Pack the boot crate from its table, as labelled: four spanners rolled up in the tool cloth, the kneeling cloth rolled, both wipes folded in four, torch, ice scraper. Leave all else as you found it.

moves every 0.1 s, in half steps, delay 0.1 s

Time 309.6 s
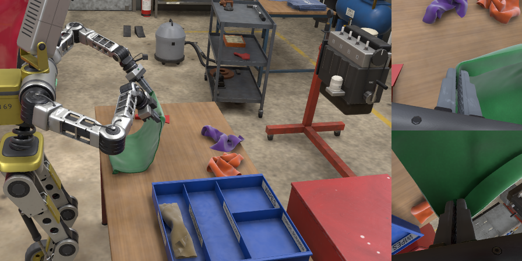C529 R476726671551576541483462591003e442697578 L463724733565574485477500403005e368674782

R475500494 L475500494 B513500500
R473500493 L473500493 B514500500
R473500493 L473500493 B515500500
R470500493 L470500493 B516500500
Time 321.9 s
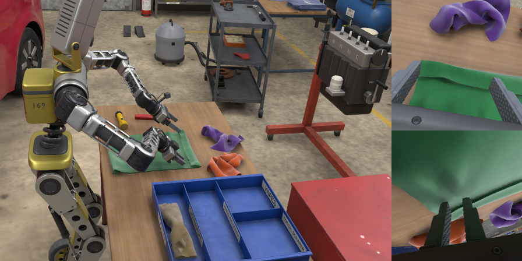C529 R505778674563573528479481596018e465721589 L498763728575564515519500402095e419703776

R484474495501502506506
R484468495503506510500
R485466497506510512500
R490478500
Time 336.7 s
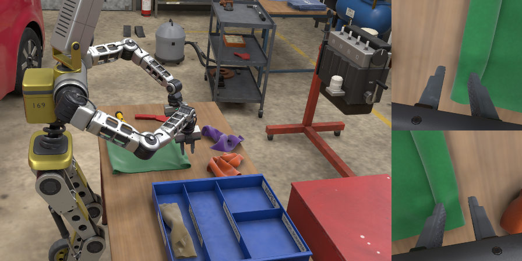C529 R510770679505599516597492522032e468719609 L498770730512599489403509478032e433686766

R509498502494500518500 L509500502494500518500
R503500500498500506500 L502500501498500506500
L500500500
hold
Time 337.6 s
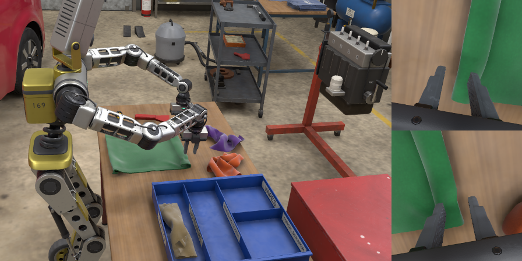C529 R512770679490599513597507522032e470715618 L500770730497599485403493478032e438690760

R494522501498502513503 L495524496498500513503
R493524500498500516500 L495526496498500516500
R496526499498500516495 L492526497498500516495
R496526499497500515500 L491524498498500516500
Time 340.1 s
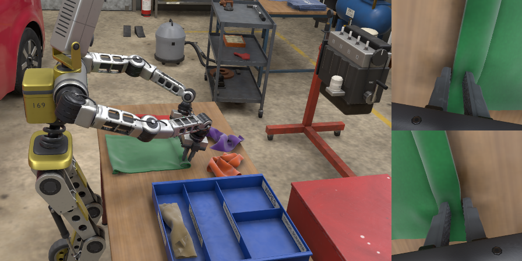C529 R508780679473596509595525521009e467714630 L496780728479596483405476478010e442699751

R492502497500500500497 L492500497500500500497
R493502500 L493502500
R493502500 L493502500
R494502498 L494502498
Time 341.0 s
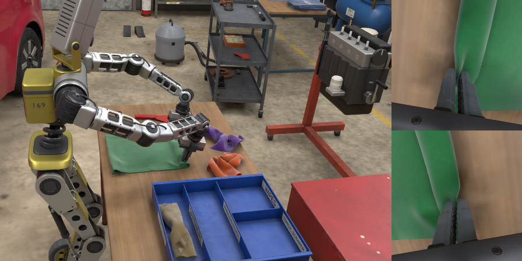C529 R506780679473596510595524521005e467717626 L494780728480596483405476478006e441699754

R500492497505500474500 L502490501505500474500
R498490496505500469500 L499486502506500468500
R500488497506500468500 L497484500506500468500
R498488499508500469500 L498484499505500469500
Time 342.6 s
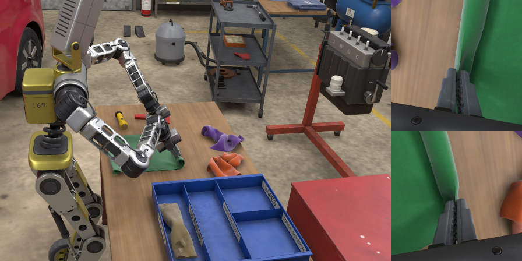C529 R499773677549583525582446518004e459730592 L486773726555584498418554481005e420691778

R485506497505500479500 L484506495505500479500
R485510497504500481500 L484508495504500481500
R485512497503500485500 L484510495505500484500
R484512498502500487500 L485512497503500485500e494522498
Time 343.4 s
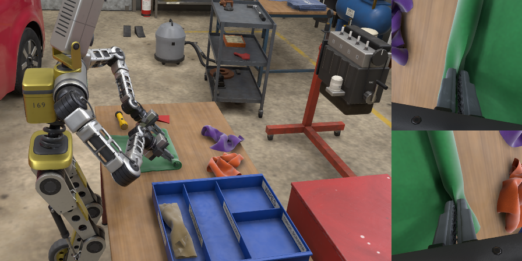C529 R492776676567568529567427515004e452736588 L480776725573568502433573484005e414701780

hold
hold
hold
hold
R504502498499500502506 L506500502500498500505
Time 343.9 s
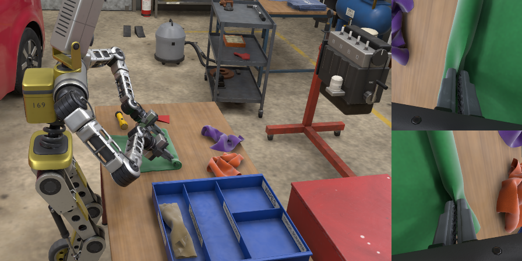C529 R492776676568567530567427514004e452736587 L480776725574567502434573485005e414702780

R508502496499498502511 L510500503500498500510
R507498498 L510498503
R504496498 L506494502
R498492499 L497492500
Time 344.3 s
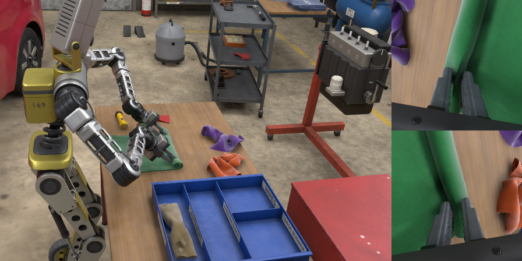C529 R493776675567568530567427515015e452736587 L482776725574567503434573484015e415702779

R492490497 L490490500
R489486495 L486488499
R488486493 L486488499
R491492496 L491492498
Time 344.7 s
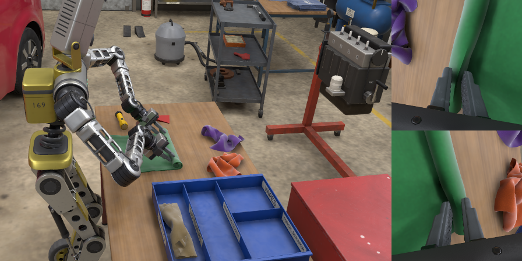C529 R492774675567568530567427515015e452735586 L480774725574567503434573484015e414701780

hold
R500500500
L500500500
R502498501499500502504 L500500500500500503504
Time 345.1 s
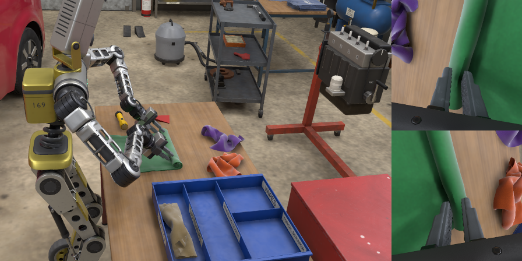C529 R491773674567568530567427515015e452735586 L479773725574567503434573484015e413700781

R505494504498500513500 L504494501498500513500
R509488504494500525503e528478513 L509488502494502525503
R509482504492502531500e533472516 L510482503494502532500
R508482503492500531504 L508482503492500534504
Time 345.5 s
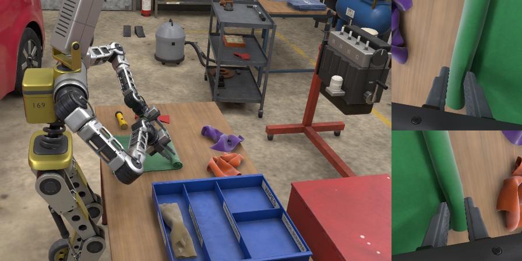C529 R492771674558576528575436517022e455733587 L480771725565576501425564483022e414696781

R505484504492500534500 L506482502492500534500
R508486503492500534500 L507484500492500534500
R511492505492500531500e514488515 L510492503492500534500e527458483
R512500504492500531500e519484529 L510502503491500533500e530468480
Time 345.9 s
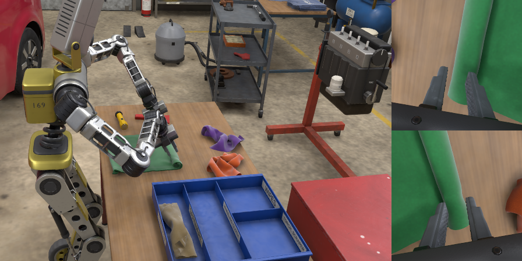C529 R494768675538590523588457520026e461728591 L482767726544590497412543481026e418686779

R512502504492500534500 L512506504491500533500
R513502502491500533503 L513504502492498534504
R513502502492500531500 L513502502492498534500
R513502502492500531500 L509502502491500533505
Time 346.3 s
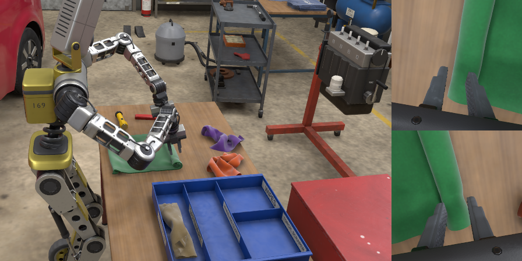C529 R496768676515597518596481522029e464725598 L485768726521597492404519478026e425681774

R513502502494500532500 L510502503492500531500
R513502502494500532503 L510502503494500532506
R513504502492500531500 L512502501492500534500
R512500504491500528500 L512502501492500531500
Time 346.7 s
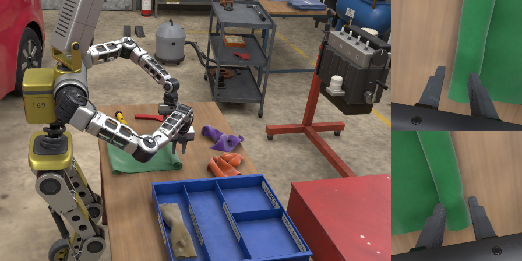C529 R499769676491599513597506522032e467722606 L487769727497599486403494478032e431684769

R505500504494500518500 L507502500494500518500
L502500501
hold
R501500498
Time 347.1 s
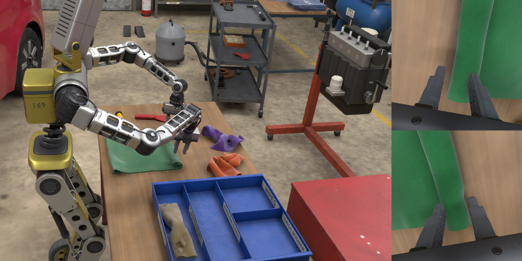C529 R500769677480598510596517522032e468719613 L488769727486598483404482478032e435688764

hold
hold
hold
R501500498
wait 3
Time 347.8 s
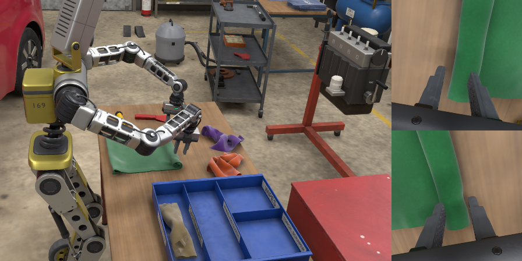C529 R500769677481598510596517522032e468719613 L488769727486598483404483478032e435688764

R502510501500500507500 L500508500500500507500
R502518501498500513500 L497516500498500513500
R502522504499500514500 L496522499497500515500
R500520503498502513503 L496522499498500513503
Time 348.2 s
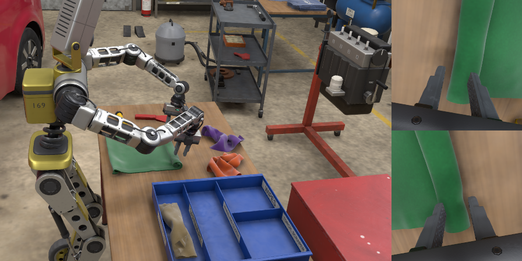C529 R501772677475596509595523521032e468719616 L488771727480596482405477478032e436690762

R500520503498502513500 L495520496498500513500
R500518503498500513497 L497520498498500513495
R500520503497500515500 L497520498498500513500
R500518503498500513500 L496518495498500513500
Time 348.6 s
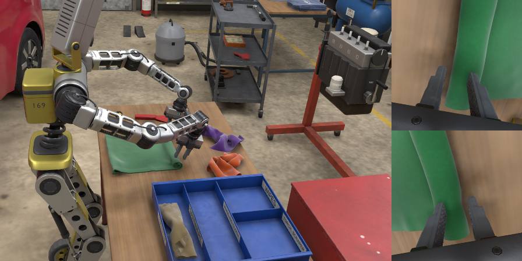C529 R501776677465593508592533521031e468717622 L487775727471594481408467479030e439695757

R499510502500500507500 L498510496498500509500
Le504496491
hold
hold
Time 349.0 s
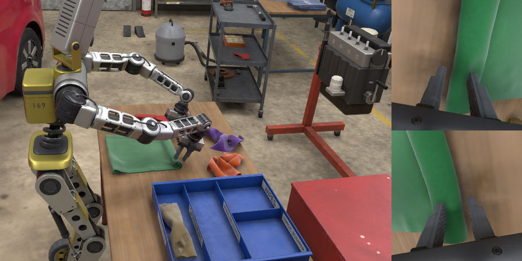C529 R501777678460591508590538520031e467716628 L487777726466592480410462479030e441697753

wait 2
R500502500
L500502500
R500504500 L500504500
R499504502 L498504499
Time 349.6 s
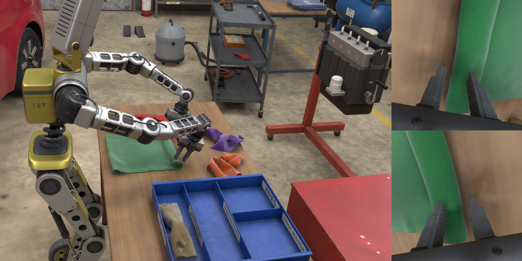C529 R501778678460591508590537520031e467716628 L487777726466592480410462479030e442697753

R497504500 L498504499
R497504500 L497504500
L499504502
R500504500 L500504500
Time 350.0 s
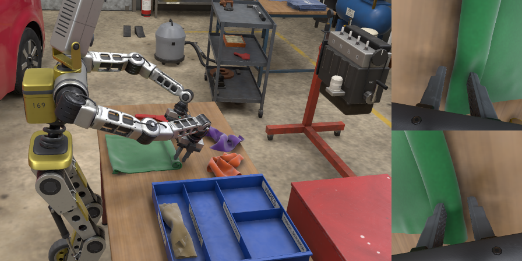C529 R500779678460591508590537520031e467716628 L486778726466592480410462479030e441697753

R497502500499500502493 L498502499500500500494
R496500499 L497500498
R494496498500500500490 L494498498500500500494
R494498498 L494498498
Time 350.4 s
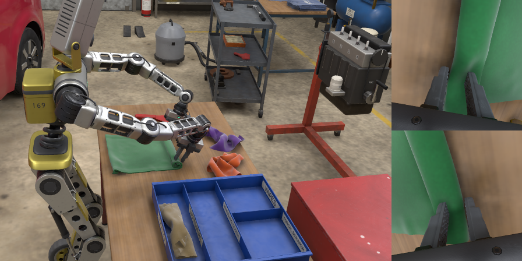C529 R500779678460591507590538520024e467716629 L486779726466592480410462479024e441698753

R494500498500500500494 L494498498500500500491
R494500498 L493498500500500500491
R494498498500500500494 L491500498500500500497
R491498498500500500494 L492502497
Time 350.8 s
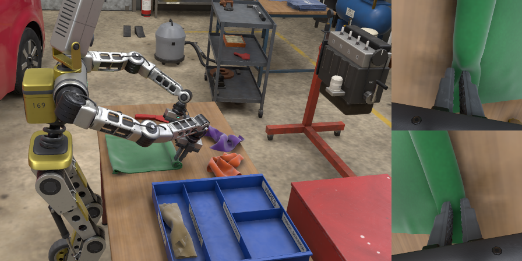C529 R498779677460591507590538520013e467718626 L484778725466592480410462479009e441697755

R491502498 L492502497
R494502498 L494502498
L496502499
R497500500
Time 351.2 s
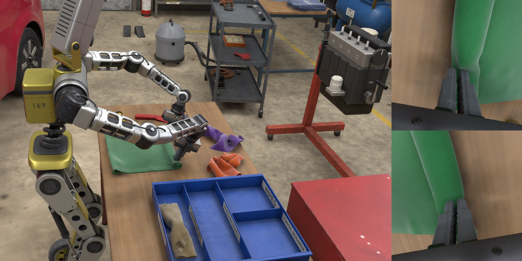C529 R497778677460591507590538520005e467719624 L483778725466592480410462479005e440696756

L497502500
hold
hold
L500502500
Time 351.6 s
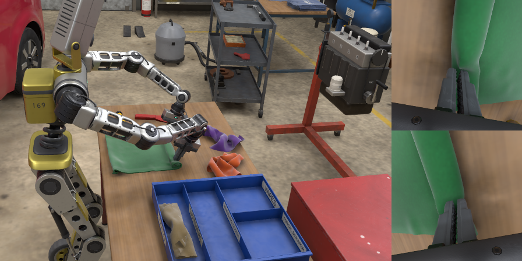C529 R497778677460591507590538520005e467719624 L483779725466592480410462479005e440696756

hold
R506502499502500494500 L506502502500500493500
R516502499503498482500 L514502508501500481500
R524500501502498477500 L523500509502500477500
R529500504502498484500 L527500507502500484500
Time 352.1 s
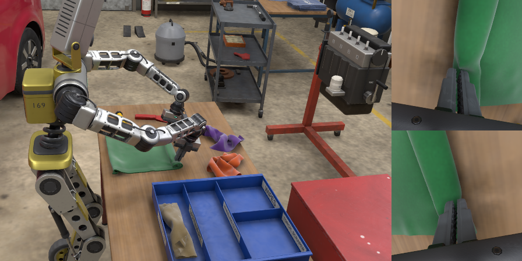C529 R499778677467594508593530521004e467720621 L484779726474594480407470479005e438696759

R530500507503500490500 L530500507503500490500
R528500506502500491500 L530502507502500491500
R528500506502500491500 L528500506502500491500
R530500507500500493500 L527500507502500494500
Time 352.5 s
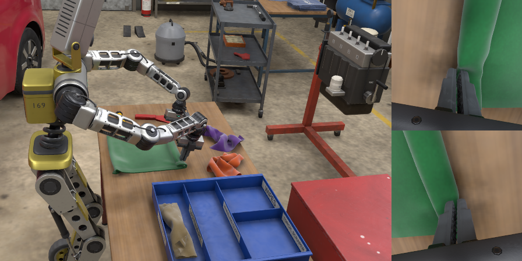C529 R505778678475596509595522522004e467719622 L490779727482596481405478479004e438695759

R530500507502500494500 L528500509502500494500
R530500507503500492500 L530500507503500492500
R530500507502500491500 L528500506502500491500
R528500506502500491500 L528500506502500491500
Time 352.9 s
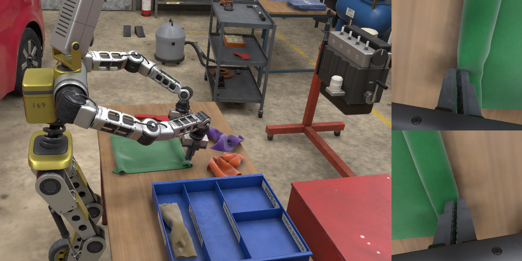C529 R511778679480597510596517522004e468716626 L496778728486598483404483478004e440696756

R522498504502500494495 L522500507502500494500
hold
hold
R500502500
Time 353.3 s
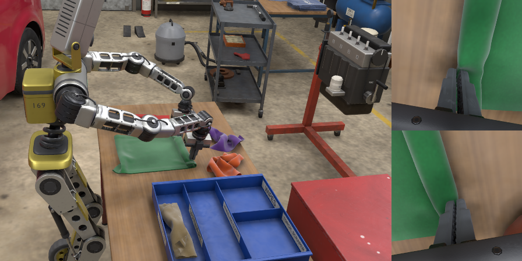C529 R514778680483598511597514522002e468713629 L500778729489598483403486478004e441697754

hold
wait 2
R500494500502500487500 L500494500504500488500e489478522
R499486502505500474500 L499486502507500478500
R494482498505500469500 L497480500507500473500
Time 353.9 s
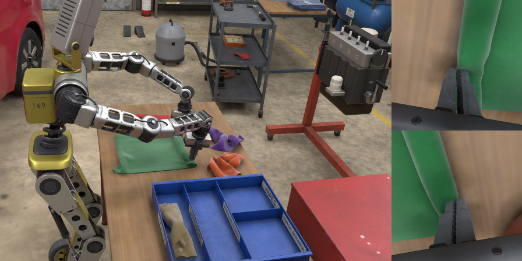C529 R515777680487598512597511522002e468715626 L500778729493598484403489478004e440695756

R490482497508500469500 L497478498507500470500
R488486499508500469500 L492482497508500469500
R487486498508500469500 L488484496508500469500
R486488499507500470500e496510468 L487486498507500470500e475464527
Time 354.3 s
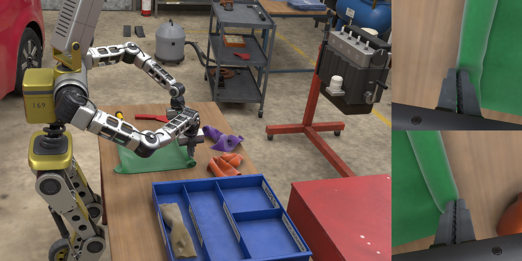C529 R513774680510598516597487522002e467721611 L499774729514598490403512478004e434688765

R484490498509500472500e493510455 L487488498506500472500e475476524
R485494497507498473500 L485492497506500472500e473500527
R482498494506498475500 L482496497506500472500e469512529
R484494495507500473500 L485494497506500472500
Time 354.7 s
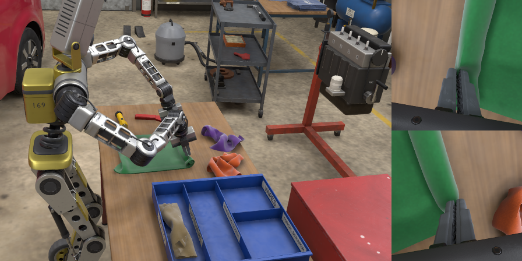C529 R509772679530593521592465521002e465723601 L496772728535594494408533479004e429684771

R481498496506500475500 L482498497506500475500
R482498497505500476500 L482500494508500476500
R481504496505500479500 L481504496507500478500
R479506495505500479500 L482506497505500479500
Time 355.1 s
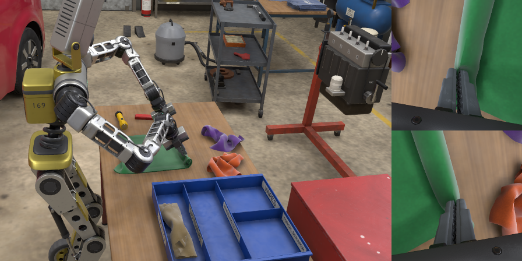C529 R506771678547585525583448519002e462727595 L492771727552585498416551481004e423687776

R479506495504500481500 L485506497504500481500
R481508496503500482500 L485508497504500481500
R484508495505500484500 L484508495504500481500
R484512495503500485500 L482510497505500484500
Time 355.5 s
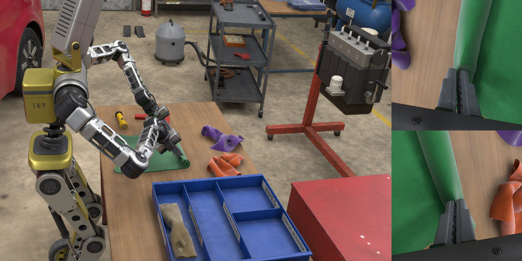C529 R501772677558577527575437517002e459730591 L488772727564577500424563483004e419693778

R484512495502500487500 L485512497504500488500
R484514495504500488500 L488514496503500490500
R484514495503500490500 L487514498503500490500
R490510497502500491500 L490510497502500491500
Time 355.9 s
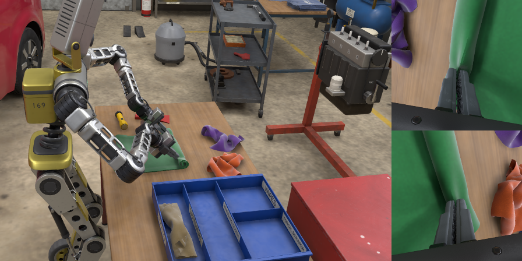C529 R498775676565570529569429516002e455734589 L485775726571570502431571484004e416699779

R496504499
R500502500500500500500
hold
hold
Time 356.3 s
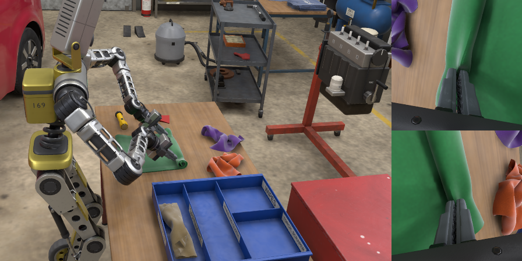C529 R496776676568567530566427515002e454735588 L484776725574567503434574485004e415701779

R503498500500500500515 L502502501500500500506
R506496499500500500513 L503502502500500503511
R507496500 L505500504
R504496501 L503496502500500500500
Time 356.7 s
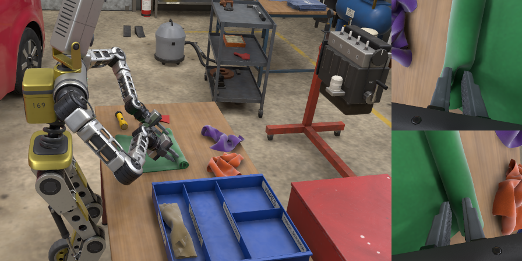C529 R497776676567568530566427515015e454735588 L484776726574568503434573485015e416701779

R497492500 L497492500
R492488497 L491490498
R489488495 L486488499e496488505
R488488493 L486488499
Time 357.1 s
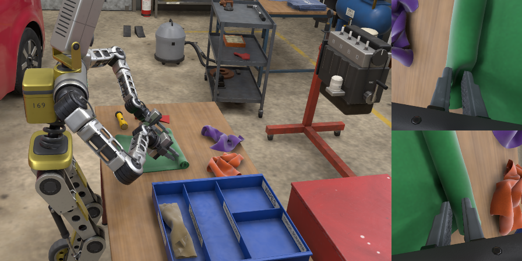C529 R497774676568568530566427515015e454734588 L484775726574568503433573485015e415701780

L493490500
R497498498
L500500500
hold
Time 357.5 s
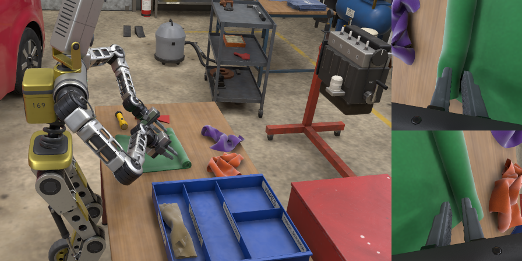C529 R495773675568568530566427515015e454734587 L482773726574568503434573485015e414699780

R500500500500500503503 L500500500499500502504
R503494502499500512500 L504494501496500512500
R508486503495500524504 L509486502495500524507
R509482504493500530500 L512482501493500530500
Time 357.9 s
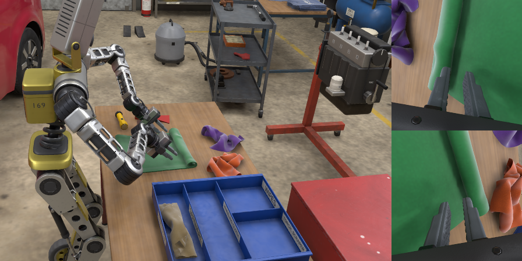C529 R495772675565570529569429516018e455733587 L482772726571570502431571484019e415697781

R508482503492500531503 L512482501492500531504
R505480504492500531500 L510480500492500531500
R505480506492500531500 L510482500492500531500
R509488504492500531500 L510490500492500531500
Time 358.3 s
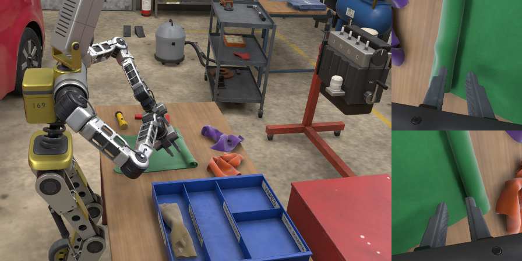C529 R497768676548584525583447519025e460728591 L484768726554584498417553481026e419687779

R510496503492500531503 L512500501492500531500
R512502501492500531500 L510504503494500532500
R510502503493500530500 L510504503494500532503e532486474
R510504503493500530500 L510504503492500531500e527492477
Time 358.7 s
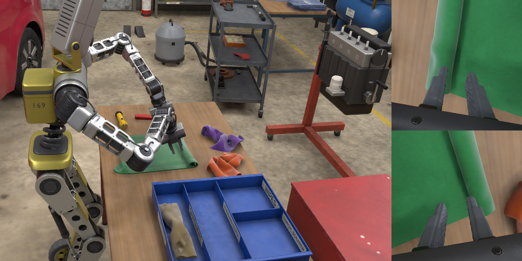C529 R499767677527594520593469521028e464725597 L487768727534594494407532479026e424682775

R512504504492500531500 L510504503492500531500
R514504505492500531500 L510502503492500531500
R513502502492500531503 L510502503492500531500
R512500501493500530500 L510502503492500531500
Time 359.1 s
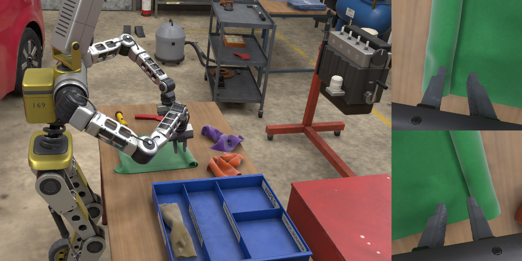C529 R501768677504599515597492522028e467721605 L489768727511599489403508478029e430682770

R512500501493502530500 L510500503492500531503
R513502502493502530500 L510500503493500530500
R512502504493500530500 L510500503493500530500
R508500503496500519500 L507500500496500519500
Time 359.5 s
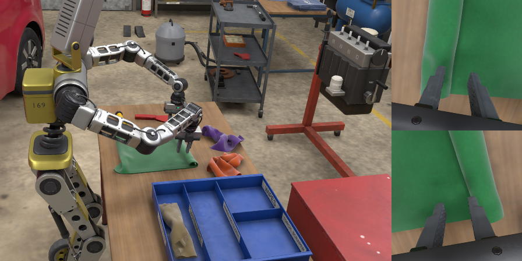C529 R504768678482598511596516521031e469717615 L492768728488598483404485478032e436687763

hold
hold
hold
R504500501499490492504 L503500502504510491503
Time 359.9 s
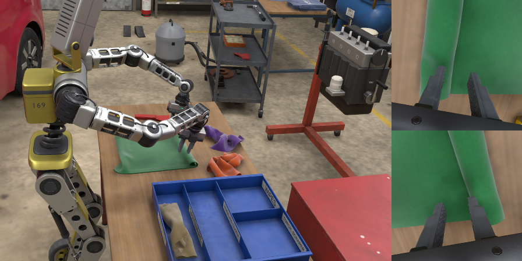C529 R505768678473596509595524521031e469714621 L492768728480596481405476479032e439690758

R508498503499478482507 L508498503509520484506
R508496503498474476500 L509496502511524481500e498476506
R508496503498476476504 L510496500511524481504
R509498504499476477500 L510498500511524481500
